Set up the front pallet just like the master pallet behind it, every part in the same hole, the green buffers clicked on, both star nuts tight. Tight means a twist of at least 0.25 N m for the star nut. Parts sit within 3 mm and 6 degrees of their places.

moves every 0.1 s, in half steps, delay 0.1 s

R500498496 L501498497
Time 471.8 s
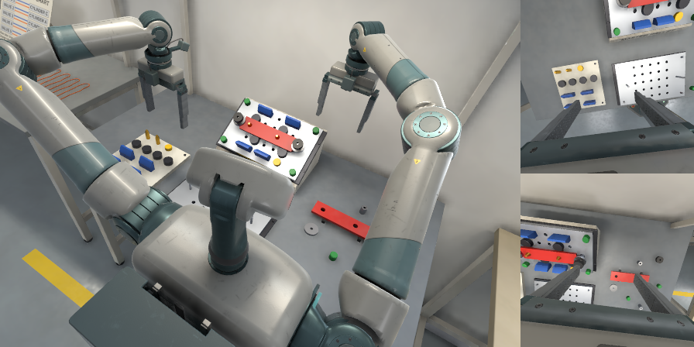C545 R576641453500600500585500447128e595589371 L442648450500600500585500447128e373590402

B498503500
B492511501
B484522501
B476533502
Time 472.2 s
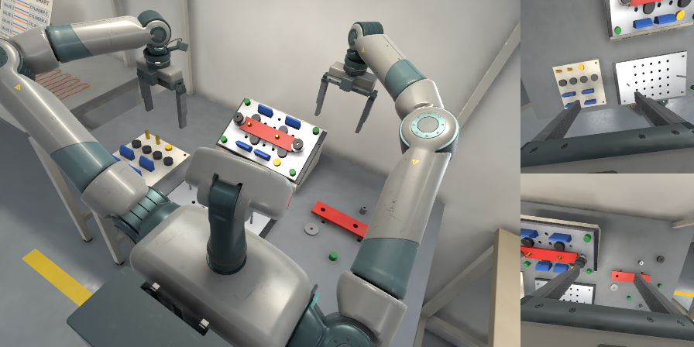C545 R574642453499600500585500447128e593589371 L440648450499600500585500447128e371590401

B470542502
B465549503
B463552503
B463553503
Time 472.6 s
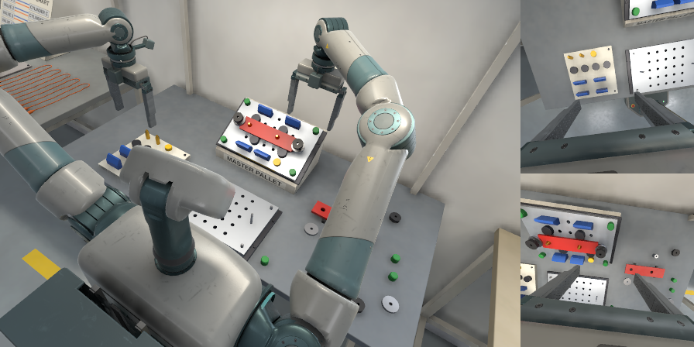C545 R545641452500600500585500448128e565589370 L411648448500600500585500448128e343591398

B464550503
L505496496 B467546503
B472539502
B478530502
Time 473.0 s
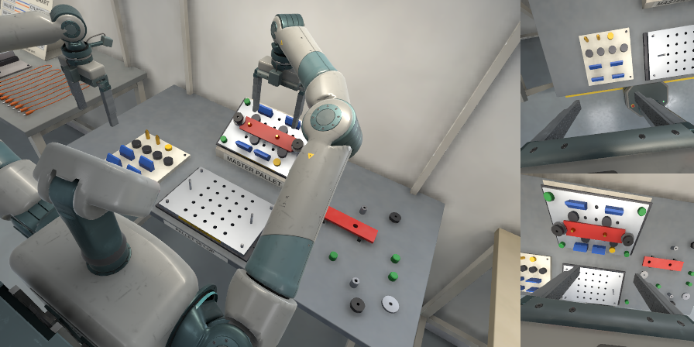C545 R520641451500600500586500449128e541590369 L386648446500600500586500449128e319590396

B486520501
hold
hold
hold
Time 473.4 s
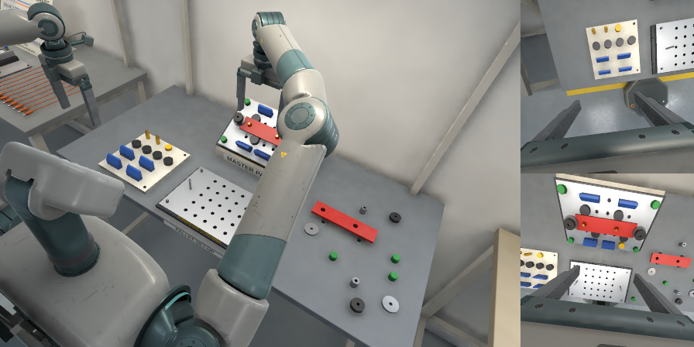C545 R514641451500600500586500449128e535590369 L380648445501600500586499449128e312590395

hold
hold
hold
hold
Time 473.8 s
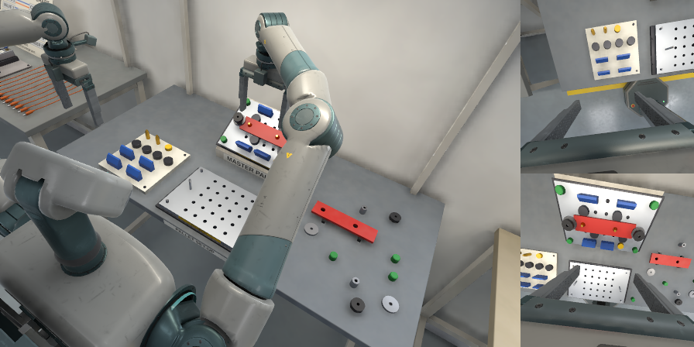C545 R514641451500600500586500449128e535589369 L381648445500600500586500449128e312590395

hold
hold
R500498496
L497498497
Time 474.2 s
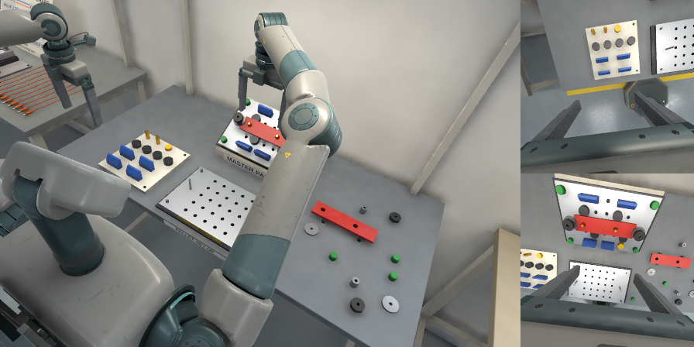C545 R515641451500600500586500449128e535589369 L381648445500600500586500449128e312590395

L493502499499500498500
L489504500
L487508501500500496500
L483510501499502494500e483524496
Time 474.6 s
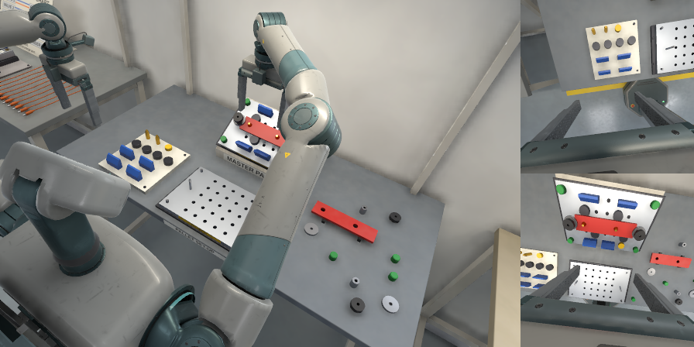C545 R514641451500600500586500449128e535589369 L379649446501600500586499449128e311592395

L480514500499502494500
L477518501499502492500
L476524504499504492500e474546500
L475528507498504490500e472554501
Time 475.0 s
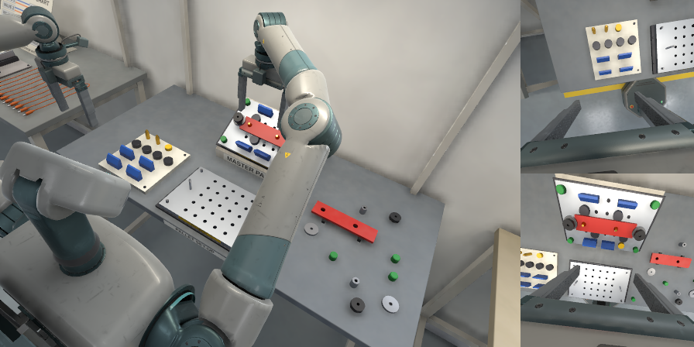C545 R514641450500600500586500449128e535589369 L376652446505600499585495448128e308597394

L477534508497506488500e476556504
L479538507497508488500e474564505
L483544507497510488500
L488548507496512486500
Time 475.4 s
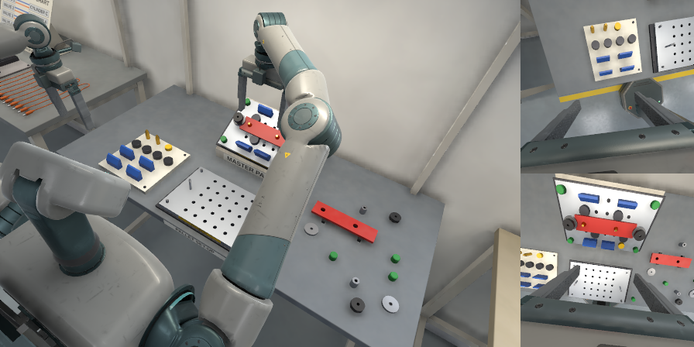C545 R514641451500600500586500449128e535589369 L372658448512599497583488445128e303606394

L495552509496514486500e482582519
L503554512496516486500e487586525
L512556512498518486500e495590533
L521558513498522486500e502592539
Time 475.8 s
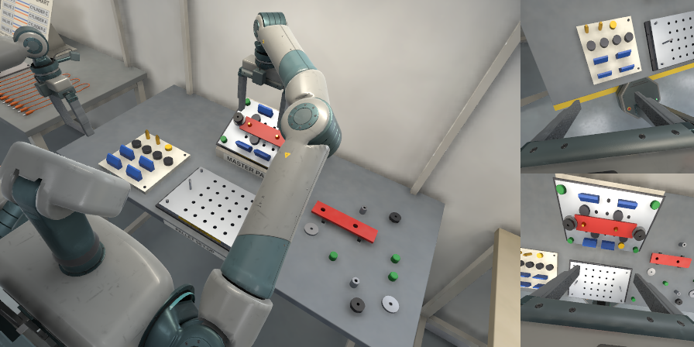C545 R514641451500600500586500449128e535589369 L372667451521598493576479438128e299622397

L532560512499524487500e508592544
L541558515499528487500e519588555
L553556516500530489500e529584562
L560552518500532489500e535580565
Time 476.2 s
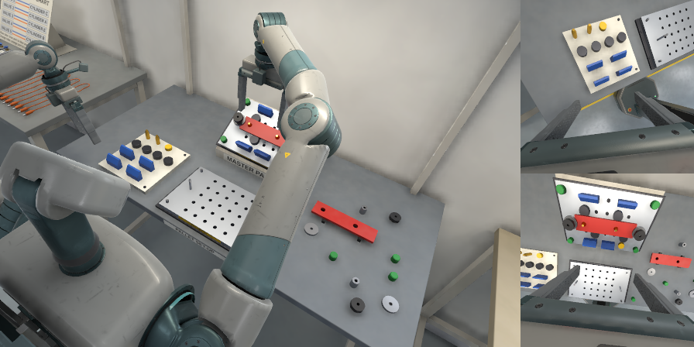C545 R514641451500600500586500449128e535589369 L377677453527596488564473428128e301636404

L568546516502534490500e544576570
Re497500503 L574542516503536492500e551566572
L581534515506538493500e559556575
L585528515507540497500e567544578
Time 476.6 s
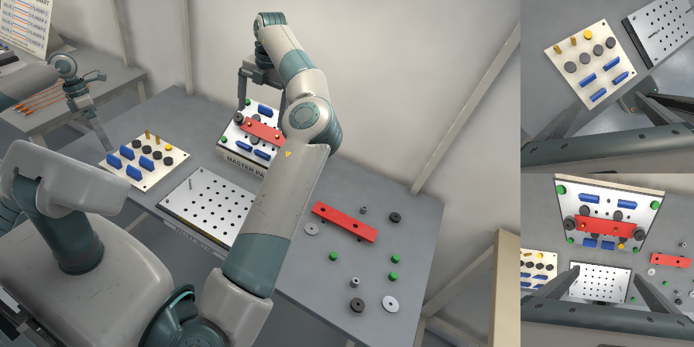C545 R514641451500600500586500449128e535589369 L389685456529594484547471417128e308647415

L591520515508542499500e571532578
L590514516509542500500e575514577
L589508514512542502500e574508570
L584502512512540503500e574498566
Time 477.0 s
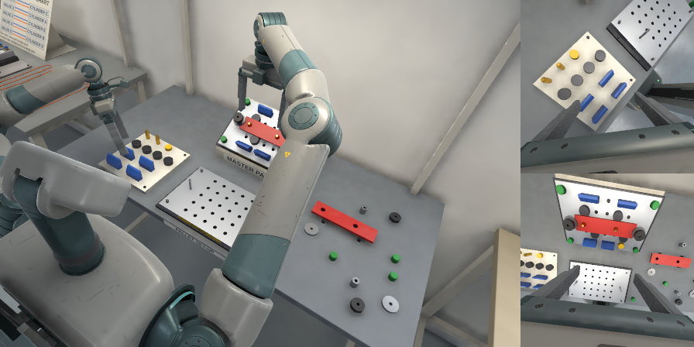C545 R514641451500600500586500449128e535589369 L403688459525595481526475407128e319651427

L581496511513538505500e578488564
L576490510514538507500e576482559
Re493506505 L574486509517536508500e576474554
L568484510517534508500e572468550
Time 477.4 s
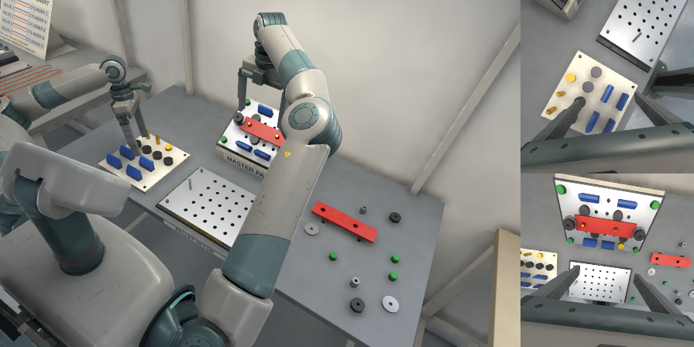C545 R514641451500600500586500449128e535589369 L414688461519597483508481402128e329649435

L560482509517532510500e570464540
L554480509516530511500e566460537
L549478507516528511500e562460532
L543478508513524510500e558460527
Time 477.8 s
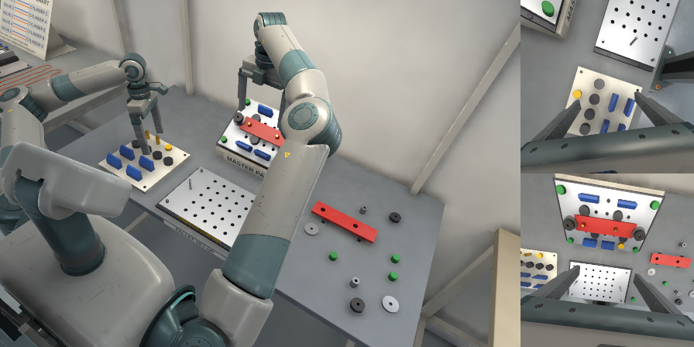C545 R514641451500600500586500449128e534589369 L425685463509599490489491401128e342642443

L538478507513522510500e549466522
L531478506513518510500e546468519
L527480506512516508500e539472516
L521482504509512507500e533474512
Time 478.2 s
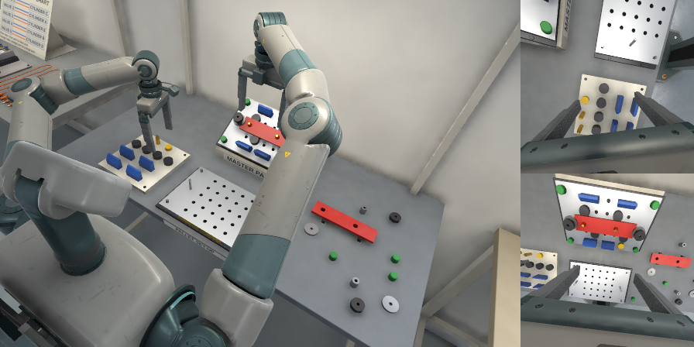C545 R514641451500600500586500449128e535589369 L431682465503600496478497403128e349636446

L516486502507510506500e526480509
L512488502506508504500e520486506
Le515490504
L504494498
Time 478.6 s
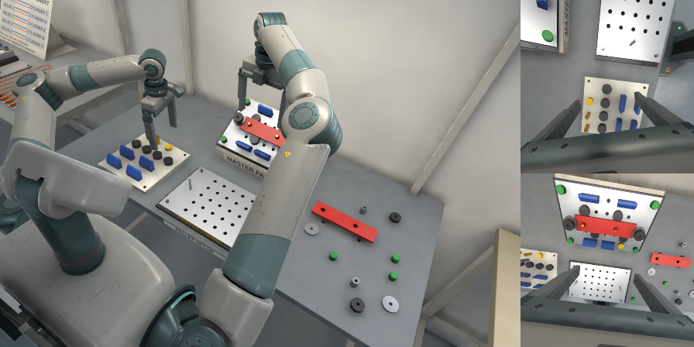C545 R514641451500600500586500449128e535589369 L433680466501600500473500404128e352633447

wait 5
L502496495
hold
L502496495501500502500
L500496496
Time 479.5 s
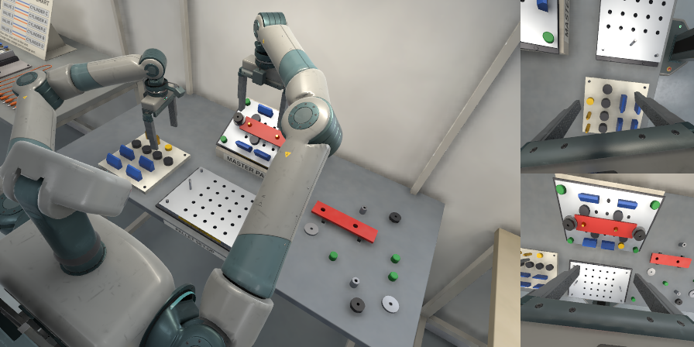C545 R514641451500600500586500449128e535589369 L433680466501600500473500404128e353633447

hold
L500498496500500500500
hold
R504496489 L501500497500500500460
R512490473 L499504498500500500460
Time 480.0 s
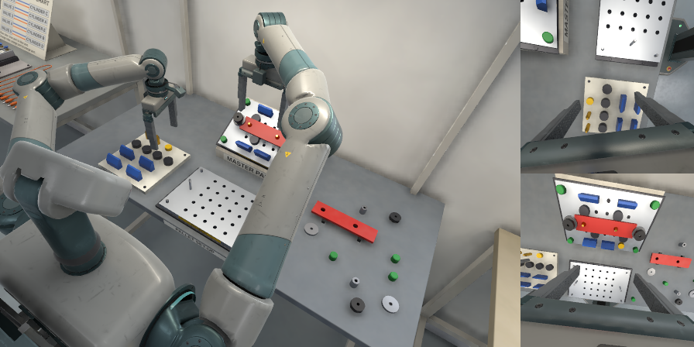C545 R514641451500600500586500449128e535589369 L433680465500600500473500404128e353633447

R525486448 L499520498500500500460
R542486416500504500500 L500544496500500500460
R555488391 L500570496500500500462
R566492375500506500500 L502586495
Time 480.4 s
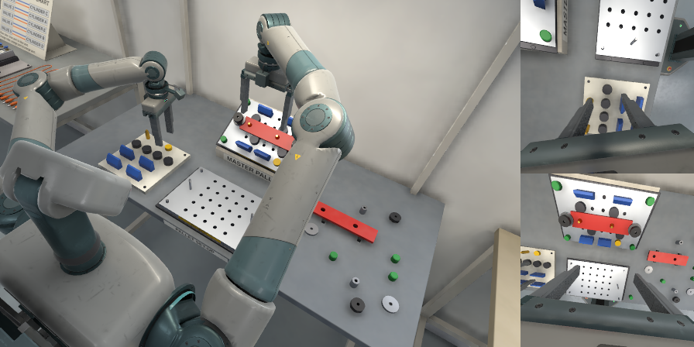C545 R517640444500600500586500448128e541586363 L433683466500600500473500404053e352634447

R570494369500508500500 L501590497e491540500
R571496367500508500500 L501582497e496532500
R568498366498508501500e589490383 L499566498
R570498365499508503500e582496382 L499546498
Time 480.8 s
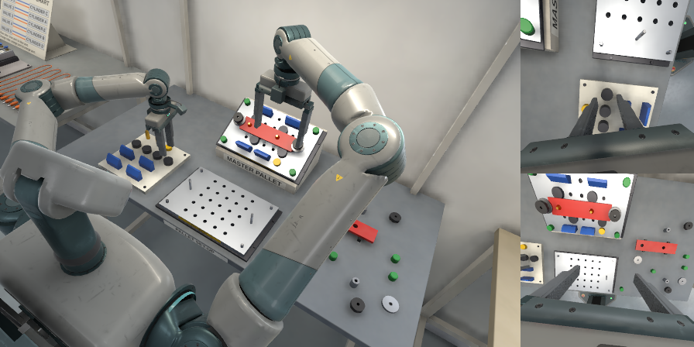C545 R529639422501600501583500445128e563581340 L433699465500600500473500404045e351641447

R570498365498510501500 L500528496
R570498365498510501500 L501514497
R570498365498510501500 L501504497
R570498365498510501500e562520377
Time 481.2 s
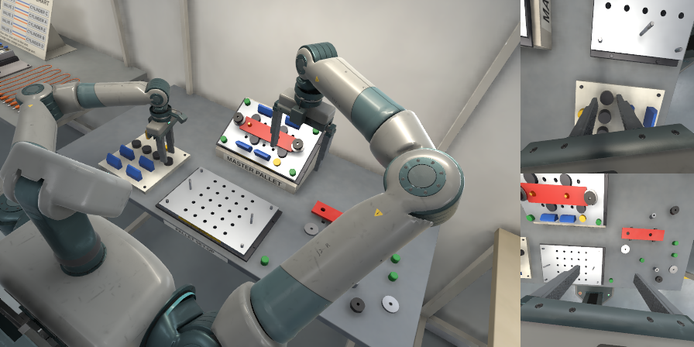C545 R540639401501600501580500440128e575582319 L433704465500600500473500404045e350643447

R571498367498510501500e555524376
R571498367498510501500e548528374
R571498367498510501500e544536376
R571498367498510501500e540544376
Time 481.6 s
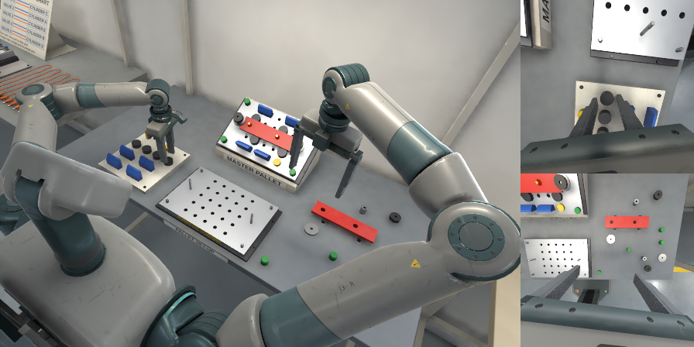C545 R550639382500600501577501436128e582585303 L433704465500600500473500404045e350643447

R571498367498510501500e536550377
R570500365497510499500e531556380
R569500368497508499500e526562384
R565502374497506499500e519564394
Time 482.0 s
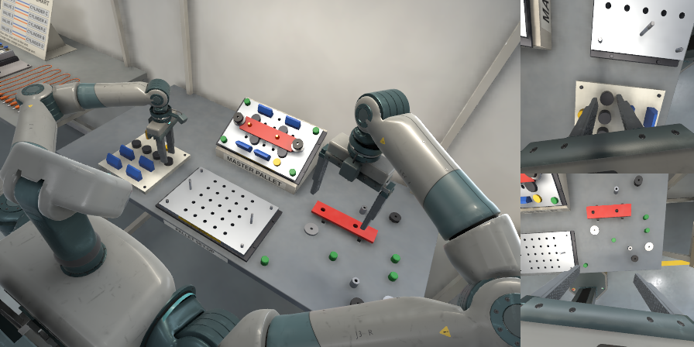C545 R563639358500600501573501432128e589595277 L433704465500600500473500404045e350643447

R559502385497506499500e516564406
R551504402e510558424
R540506422497504499500e507548440
R528508444
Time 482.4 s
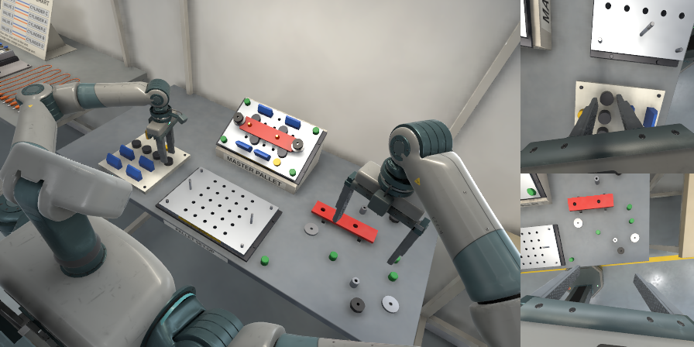C545 R572640342500600501571501430128e591603264 L433704465500600500473500404045e350643447

R517506464
hold
hold
hold
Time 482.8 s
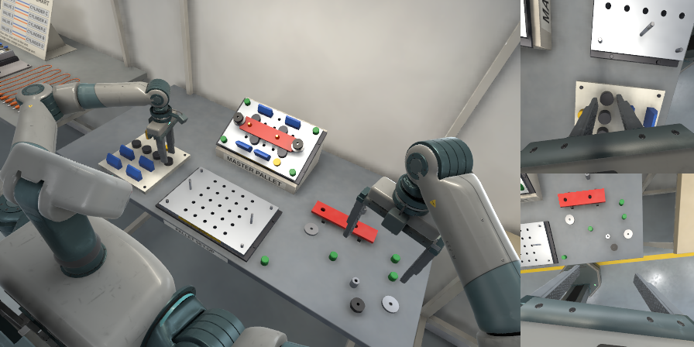C545 R576641335500600500570500429128e592608259 L433704465500600500473500404045e351643447

R499498498
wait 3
R497498497 L497498499
R497496497 L496500500
hold
hold
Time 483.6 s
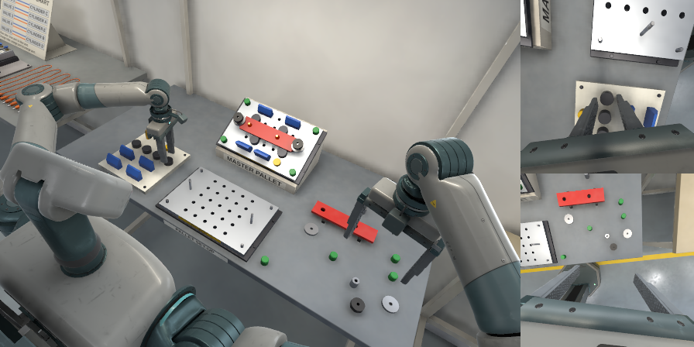C545 R576641334500600500570500429128e591608259 L433704465500600500473500404045e350643447

hold
L497510499
L496520500
L496530500
L497532499
